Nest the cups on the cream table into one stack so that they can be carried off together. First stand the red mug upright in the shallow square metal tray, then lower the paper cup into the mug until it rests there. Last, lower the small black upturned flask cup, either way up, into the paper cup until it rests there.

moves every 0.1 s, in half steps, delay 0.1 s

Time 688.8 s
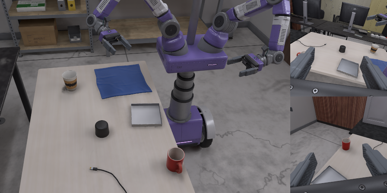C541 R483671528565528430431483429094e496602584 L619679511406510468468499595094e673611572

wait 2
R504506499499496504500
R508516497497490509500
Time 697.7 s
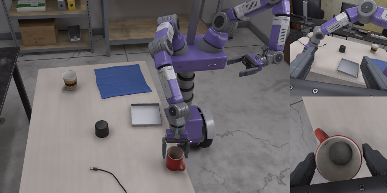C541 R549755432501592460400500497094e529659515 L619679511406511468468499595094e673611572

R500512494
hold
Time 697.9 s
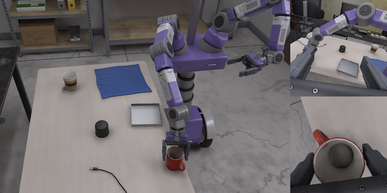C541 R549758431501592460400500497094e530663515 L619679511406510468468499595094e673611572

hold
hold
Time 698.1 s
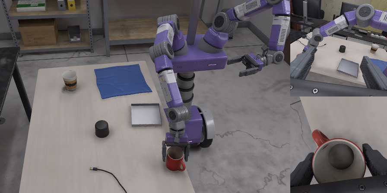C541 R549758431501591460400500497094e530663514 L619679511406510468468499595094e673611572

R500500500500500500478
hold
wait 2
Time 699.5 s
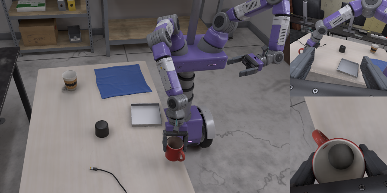C541 R547744436501591460400500497082e526648518 L619679511406510468468499595094e673611572

hold
R501498501
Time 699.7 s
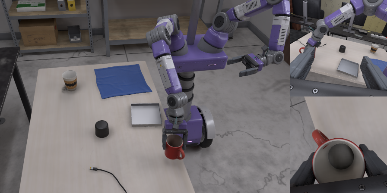C541 R547743437501591460400500497082e525646518 L619679511406510468468499595094e673611572

hold
hold
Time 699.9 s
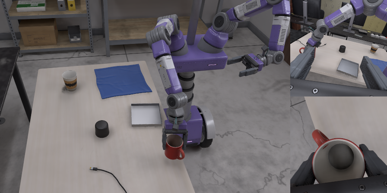C541 R547743437501592460400500497082e525646518 L619679511406510468468499595094e673611572

R493496519
R485494538
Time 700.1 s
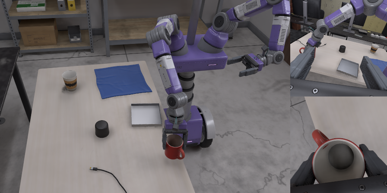C541 R547743437501592460400500497082e525646518 L619679511406510468468499595094e673611572

R476490560
R469490578500498500500
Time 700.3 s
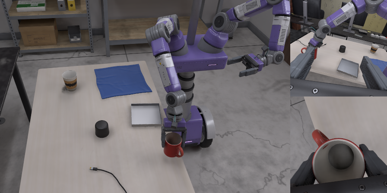C541 R545743441501591459400500497082e524642520 L619679511406510468468499595094e673611572

R465490588
R463492590500498500500e509434531
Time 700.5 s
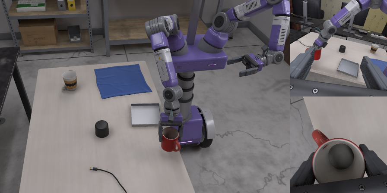C541 R542742449502591459400500496082e523635523 L619679511406510468468499595094e673611572

R469494578e515448525
R476498566
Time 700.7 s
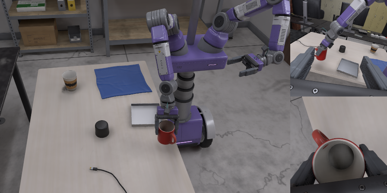C541 R538741459502591459400500496082e524627526 L619679511406510468468499595094e673611572

R478500560503500500500
R472500567
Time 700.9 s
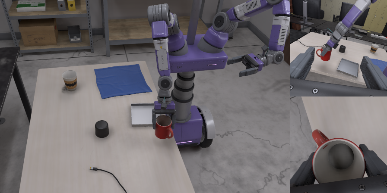C541 R535740467502591459400500495082e523623529 L619679511406510468468499595094e673611572

R466498581500498500500
R463498590
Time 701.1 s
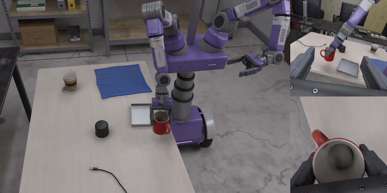C541 R532741474502592460400500495082e516622533 L619679511406510468468499595094e673611572

R465500591500498500500
R465502591500498500500
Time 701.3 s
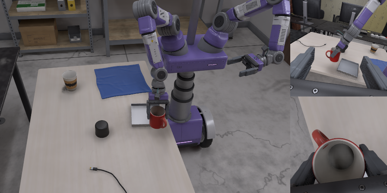C541 R528740484502591460400500495082e507621539 L619679511406510468468499595094e673611572

R462504591500498500500
R463516587500498500500
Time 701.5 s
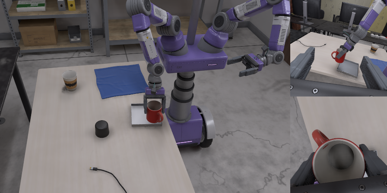C541 R524741494502591459400500494082e500621545 L619679511406510468468499595094e673611572

R469528578500498500500e432534548
R478540557e430556538
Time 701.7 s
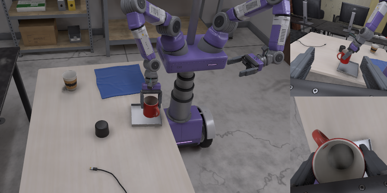C541 R520742504502591459400500493082e493621550 L619679511406510468468499595094e673611572

R485550533e437572525
R493550519e449572515
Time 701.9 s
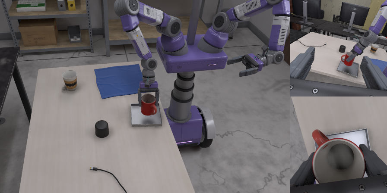C541 R518746511503591459400500493082e485628555 L619679511406510468468499595094e673611572

R497542506e462562511
R499530501e476548508
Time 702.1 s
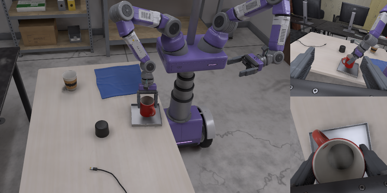C541 R517752513503591460400500493082e479636556 L619679511406511468468499595094e673611572

R499522501e485536507
R501512501
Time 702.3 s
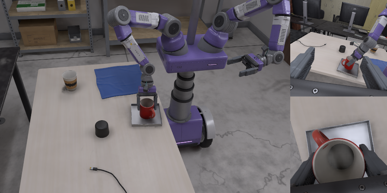C541 R517756513503591460400500493082e476642557 L619679511406510468468499595094e673611572

hold
hold
